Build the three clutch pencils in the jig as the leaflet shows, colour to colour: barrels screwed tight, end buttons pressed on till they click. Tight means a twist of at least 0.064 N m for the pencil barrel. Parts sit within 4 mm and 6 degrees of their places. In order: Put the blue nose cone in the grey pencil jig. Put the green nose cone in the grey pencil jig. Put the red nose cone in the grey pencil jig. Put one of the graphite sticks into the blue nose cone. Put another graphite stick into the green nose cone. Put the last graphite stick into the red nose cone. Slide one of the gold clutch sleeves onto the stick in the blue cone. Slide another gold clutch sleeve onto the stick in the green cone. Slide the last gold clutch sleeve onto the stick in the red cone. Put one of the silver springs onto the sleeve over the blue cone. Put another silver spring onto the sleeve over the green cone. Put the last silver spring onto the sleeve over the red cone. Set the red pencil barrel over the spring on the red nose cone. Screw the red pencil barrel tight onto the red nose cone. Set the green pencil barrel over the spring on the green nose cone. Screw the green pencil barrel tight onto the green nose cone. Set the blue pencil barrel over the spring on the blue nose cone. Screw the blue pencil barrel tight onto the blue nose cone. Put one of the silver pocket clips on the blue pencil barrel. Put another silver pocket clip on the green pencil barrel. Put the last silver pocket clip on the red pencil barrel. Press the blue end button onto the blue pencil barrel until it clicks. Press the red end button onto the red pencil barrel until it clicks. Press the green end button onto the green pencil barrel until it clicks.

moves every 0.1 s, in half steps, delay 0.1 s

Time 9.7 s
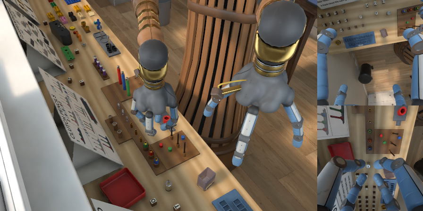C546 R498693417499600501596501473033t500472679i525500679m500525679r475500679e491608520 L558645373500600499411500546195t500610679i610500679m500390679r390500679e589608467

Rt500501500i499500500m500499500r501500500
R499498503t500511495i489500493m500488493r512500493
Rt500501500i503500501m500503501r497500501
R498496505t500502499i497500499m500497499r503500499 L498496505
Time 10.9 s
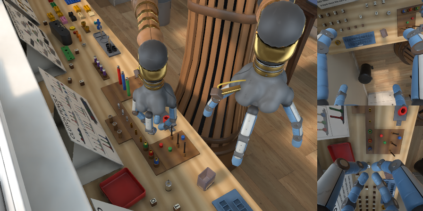C546 R498695417499600501596501473026t500477679i522500678m500522678r478500678e491610520 L558647373500600499411500546195t500610679i610500679m500390679r390500679e589610467

R501538504e501532491 L497540503e498534494
R500548504e503534490 L499548503e497538497
R500548504e502532489 L500548504e497538497
R500540504e500532489 L500540504e498536494
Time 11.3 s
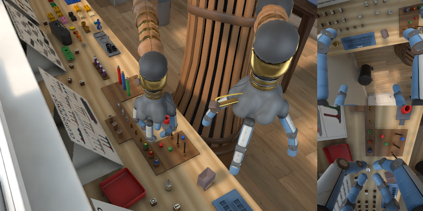C546 R498705417499600501596501473028t500476679i524500679m500524679r476500679e491617520 L558656373500600499411500546195t500610679i610500679m500390679r390500679e589616468

R499536503e501532491 L500536504e498534494
R500538504e501532491 L499536503e498534494
R500536504e501532491 L499534503e497534493
R499536503e501532491 L499536503e497534493
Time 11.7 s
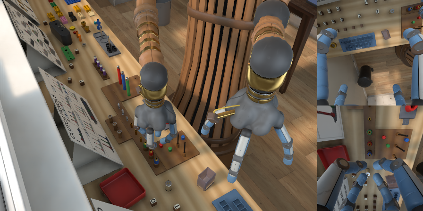C546 R498714417499600501596501473028t500476679i524500679m500524679r476500679e491628520 L558666373500600499411500546195t500610679i610500679m500390679r390500679e590628468

R499538503e500532489 L499536503e498534494
R499538503e501532491 L500536504e498534494
R500536504e501532491 L500536504e498534494
R500536504e499532492 L500538504e498534494
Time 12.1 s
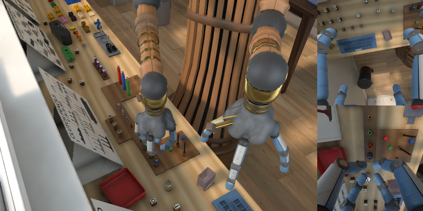C546 R498722417499600501596501473028t500476679i524500679m500524679r476500679e491634520 L558673373500600499411500546195t500610679i610500679m500390679r390500679e590634468

R499536503e499532492 L499536503e498534494
R499536503e501532491 L499536503e497534493
R500532504e501534491 L499530503e497534493
R500522504e500530494 L499520503e496528491
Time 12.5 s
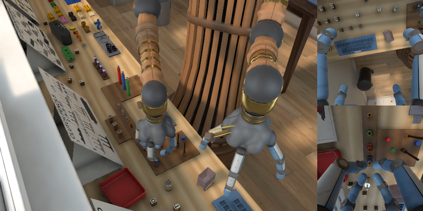C546 R498732417499600501596501473028t500476679i524500679m500524679r476500679e491645520 L558683373500600499411500546195t500610679i610500679m500390679r390500679e590645467

Re499512492 Le497512493
L500498504
L500498504
hold
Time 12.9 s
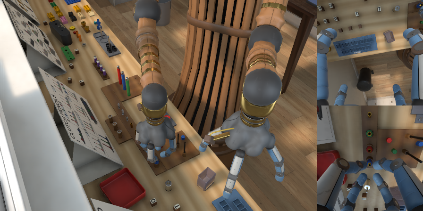C546 R498733417499600501596501473028t500476679i524500679m500524679r476500679e491648520 L558684373500600499411500546195t500610679i610500679m500390679r390500679e589647467

hold
R498514501
R498528501
R498536501
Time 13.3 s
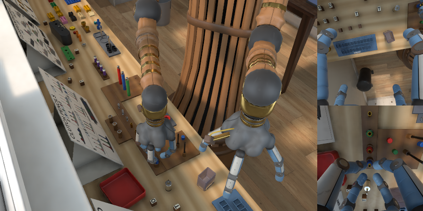C546 R498735417499600501596501473028t500476679i524500679m500524679r476500679e491647520 L558684373500600499411500546195t500610679i610500679m500390679r390500679e589647467

R498536501
R499528503
R499518503t500503500i498500500m500498500r502500500
R499508503t500505500i495500500m500495500r505500500
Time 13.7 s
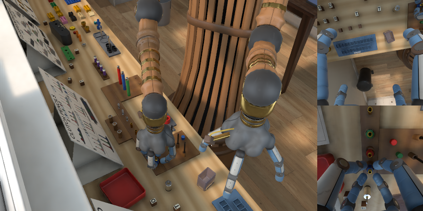C546 R498742417500600501596501473028t500476679i524500679m500524679r476500679e492646517 L558684373500600499411500546195t500610679i610500679m500390679r390500679e589647467

R499502503t500505500
Rt500505500i495500500m500495500r505500500
Rt500505500i495500500m500495500r505500500
Rt500505500i495500500m500495500r505500500
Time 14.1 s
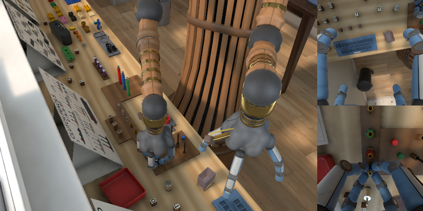C546 R497743416499600501596501473017t500482679i519500679m500519679r481500679e492646517 L558684373500600499411500546195t500610679i610500679m500390679r390500679e589647467

R500496504t500501500i495500500m500494500r505500500
R500480504t500503498i496500498m500496498r504500498
R499460503t500508495i489500493m500489493r510500493
R500432504t500513492i483500489m500483489r516501489
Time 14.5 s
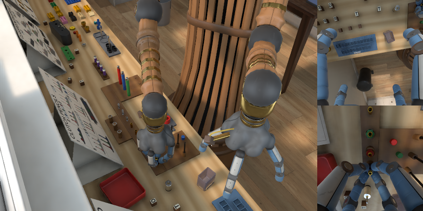C546 R497740417499600501596501473014t500483680i517500680m500517680r484499680e492646518 L558684373500600499411500546195t500610679i610500679m500390679r390500679e589647467

R500412511t500514493i482500489m500482489r518501490
R498406529t500513493r517501491
R494412547r516501491
R490428570i483499490
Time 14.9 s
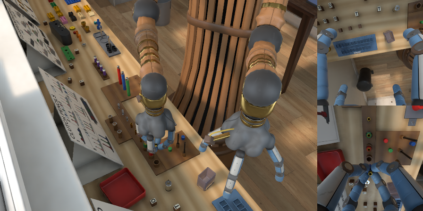C546 R497722420499600500596501473011t500485679i516500679m500516679r485499678e489650523 L558684373500600499411500546195t500610679i610500679m500390679r390500679e589647467

R490444587
R493466601
R493484607
R492498610
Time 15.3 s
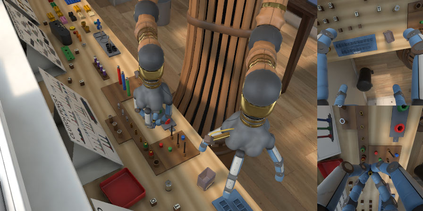C546 R496711440500600499596500473011t500485679i516500679m500516679r485499678e489660539 L558684373500600499411500546195t500610679i610500679m500390679r390500679e589647467

R492508608
R492518608
R492526608
R492534608t500512493i483498490r516502490
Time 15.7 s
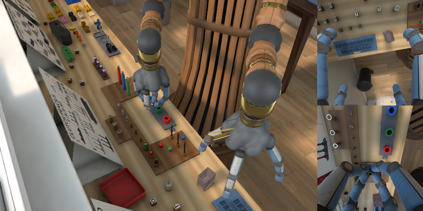C546 R494714466500600500596500473011t500485679i516500679m501516679r485499678e498671566 L558684373500600499411500546195t500610679i610500679m500390679r390500679e589647467

R489540607
R490542604
R493544599
R494550592
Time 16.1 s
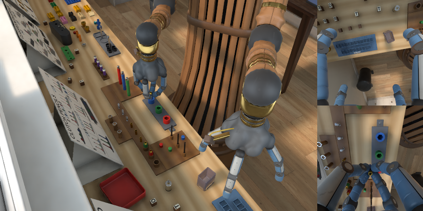C546 R492721485500600500596500473011t500485679i516500679m501516679r485500678e508674582 L558684373500600499411500546195t500610679i610500679m500390679r390500679e589647467

R494552581
R495550562
R497548542i483497490m498482489r516502491
R498540524
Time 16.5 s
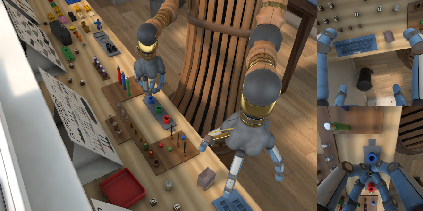C546 R491732501500600501596500473011t500485679i516500679m501516679r485500678e520674598 L558684373500600499411500546195t500610679i610500679m500390679r390500679e589647467

R501528508
R501514502500500500500
hold
hold
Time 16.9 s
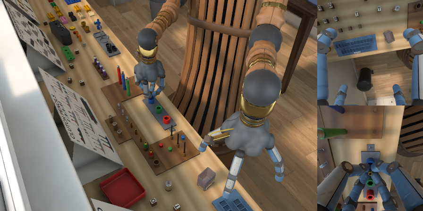C546 R491738502500600501596500473011t500485679i516500679m501516679r485499678e522673601 L558684373500600499411500546195t500610679i610500679m500390679r390500679e589647467

hold
R501502502
R501508502
R499510503
R499510503
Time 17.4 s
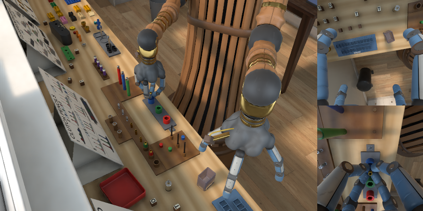C546 R491739502500600501596500473011t500485679i516500679m501516679r485499678e522673601 L558684373500600499411500546195t500610679i610500679m500390679r390500679e589647467

R501510502
R503510501
R501506502
R500504500
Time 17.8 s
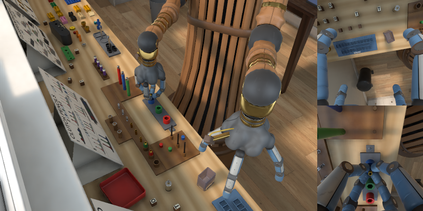C546 R491741502500600501596500473011t500485679i516500679m501516679r485499678e522673601 L558684373500600499411500546195t500610679i610500679m500390679r390500679e589647467

R498504501
R499504503
R499506503
R499506503
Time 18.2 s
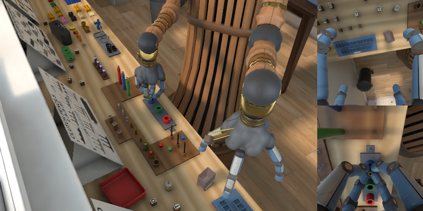C546 R491742502500600501596500473011t500485679i516500679m501516679r485500678e522673601 L558684373500600499411500546195t500610679i610500679m500390679r390500679e589647467

hold
Ri483496490m497483490r515502491
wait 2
R499504503t500506497i491498495m498491495r508501496
Rt500501500i499500500m500499500r501500500
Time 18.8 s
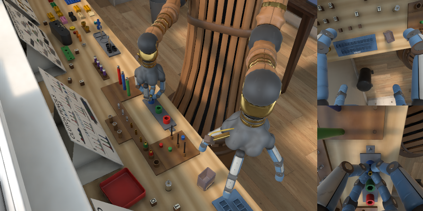C546 R491743502500600501596500473011t500485679i516500678m501516678r485499678e522673601 L558684373500600499411500546195t500610679i610500679m500390679r390500679e589647467

Rt500499500i501500500m500501500r499500500
R501504502t500499500i502500500m500502500r498500500
R501502502t500498499i502500500m500502500r498500499
Rt500498499i503500500m500503500r498501499
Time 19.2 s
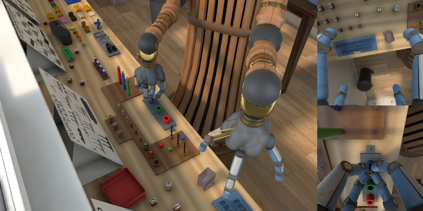C546 R491743502500600501596500473015t500483680i517500678m501517678r482499679e522673601 L558684373500600499411500546195t500610679i610500679m500390679r390500679e589647467

R501498502t500493499i508500500m500508500r493501500
R501494502i509500501m499509501r494501501
R501480502t500496500i506500501m499506501r496500501
R500464500i501500501m499501501
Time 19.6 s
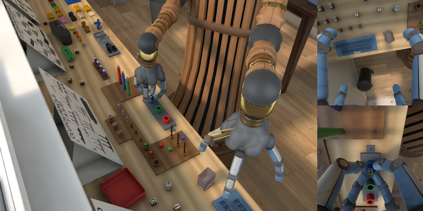C546 R491742502500600501596500473028t500476679i524500679m500524679r477500679e522673601 L558684373500600499411500546195t500610679i610500679m500390679r390500679e589647467

R498460490i499500500m500499500
R497464475
R497470448
R496476420
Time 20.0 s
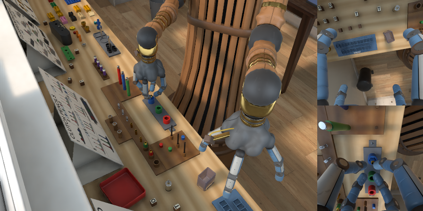C546 R490734498500600501596500473029t500476679i524500679m500524679r477500679e520674598 L558684373500600499411500546195t500610679i610500679m500390679r390500679e589647467

R494480404
R495484395
R494488393
R495490395
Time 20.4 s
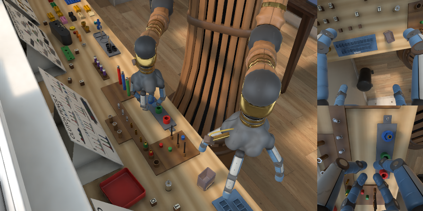C546 R489730476499600502596501473028t500476679i524500679m500524679r477500679e506674579 L558684373500600499411500546195t500610679i610500679m500390679r390500679e589647467

R495492397
R495496401
R494500406
R495502412
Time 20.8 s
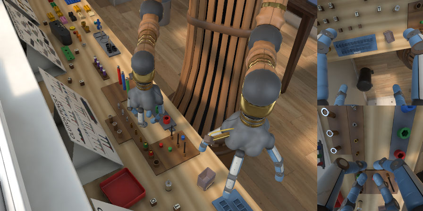C546 R488730453499600502596501473028t500476679i524500679m500524679r477500679e494669558 L558684373500600499411500546195t500610679i610500679m500390679r390500679e589647467

R496504427
R496508444
R497510465
R499512481
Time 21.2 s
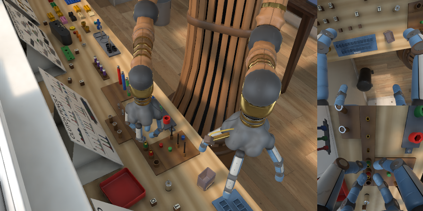C546 R487731437500600502596501473028t500476679i524500679m500524679r477500679e488661541 L558684373500600499411500546195t500610679i610500679m500390679r390500679e589647467

R500508494
hold
hold
hold
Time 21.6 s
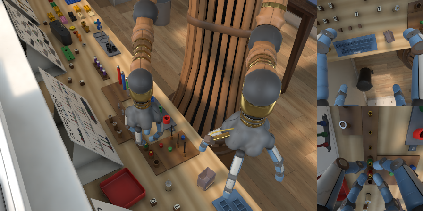C546 R487733436500600501596500473028t500476679i524500679m500524679r477500679e488660539 L558684373500600499411500546195t500610679i610500679m500390679r390500679e589647467

R501512504
R501526504
R500536504
R499534503
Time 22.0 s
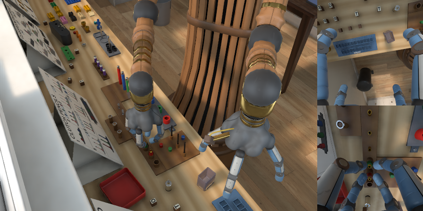C546 R487737436500600501596500473028t500476679i524500679m500524679r477500679e488660539 L558684373500600499411500546195t500610679i610500679m500390679r390500679e589647467

R499528503
R499518503t500503500i497500500m500497500r503500500
R499508503t500505500i495500500m500495500r505500500
R501504504i495500500m500495500r505500500
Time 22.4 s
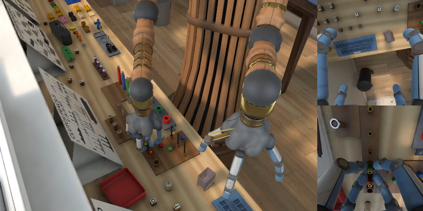C546 R487743436500600501596500473026t500478679i523500679m500523679r478500679e488660539 L558684373500600499411500546195t500610679i610500679m500390679r390500679e589647467

Rt500505500i495500500m500495500r506500500
Rt500505500i495500500m500495500r506500500
Rt500505500i495500500m500495500r506500500
R499496503t500500499i497500500m500494500r504500500
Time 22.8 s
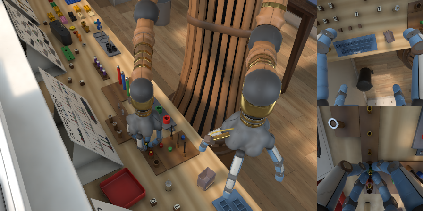C546 R487743436500600501596500473015t500483679i518500680m500518680r483500680e489660539 L558684373500600499411500546195t500610679i610500679m500390679r390500679e589647467

R499480503t500504498i493500496m500493496r507500496
R499462503t500509494i486500491m500487491r514500491
R500436504t500513493i481500488m500482488r519501487e487496499
R500418513m500483489
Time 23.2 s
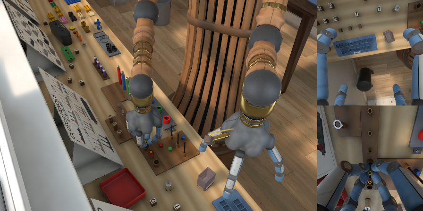C546 R487737436500600501596500473012t500484678i517500679m500516679r485499679e488660540 L558684373500600499411500546195t500610679i610500679m500390679r390500679e589647467

R505414530r517501490
R513424553i483499490m499484490
R519448578
R522472597
